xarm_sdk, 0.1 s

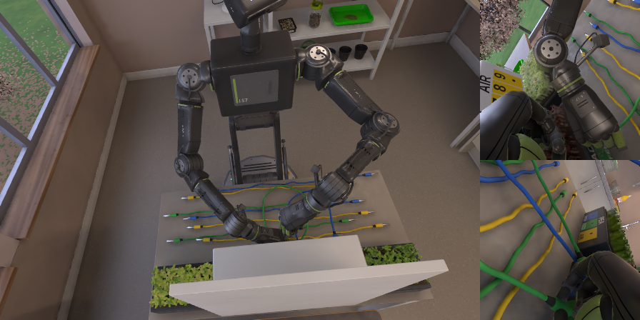R 570 18 22, 42 16 -89, -10 99 13, 0, tips 15 35 106, 19 57 109, 7 45 63, -10 43 56, -22 42 51. L 556 60 197, 28 0 -96, 0 100 1, 0, tips 14 -41 110, 22 -41 98, 6 -44 74, -10 -41 66, -22 -39 60. Base. Camera 830 -43 1035, -55 -4 -83, 7 99 -10
right.set_servo_cartesian([570.4, 17.6, 21.7, 171.8, 25.3, -177.8])
right.set_gripper_position(3)
right.move_thumb(14.9, 35.4, 106.0)
right.move_index(19.0, 56.7, 109.4)
right.move_middle(6.5, 44.7, 63.1)
right.move_ring(-9.8, 42.8, 56.0)
right.move_little(-21.9, 41.7, 50.9)
left.set_servo_cartesian([555.5, 60.2, 197.3, 179.7, 16.1, 179.7])
left.set_gripper_position(0)
left.move_thumb(14.3, -41.1, 109.6)
left.move_index(21.7, -41.0, 98.2)
left.move_middle(6.5, -43.9, 74.1)
left.move_ring(-9.8, -40.5, 66.0)
left.move_little(-21.6, -39.3, 59.9)
base.move(0.0, 0.0, 0.0)

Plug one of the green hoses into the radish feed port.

right.set_servo_cartesian([573.1, 24.5, 32.4, 163.4, 30.0, -185.7])
right.set_gripper_position(0)
right.move_thumb(19.6, 59.4, 90.0)
right.move_index(23.7, 32.8, 89.4)
right.move_ring(-9.9, 43.0, 55.8)
right.move_little(-21.2, 40.8, 51.6)
left.set_servo_cartesian([555.1, 59.9, 197.6, 179.7, 16.1, 179.7])
left.move_thumb(17.3, -43.2, 106.7)
left.move_index(19.4, -51.2, 107.6)
left.move_middle(6.4, -44.0, 74.2)
left.move_little(-21.5, -39.3, 60.0)
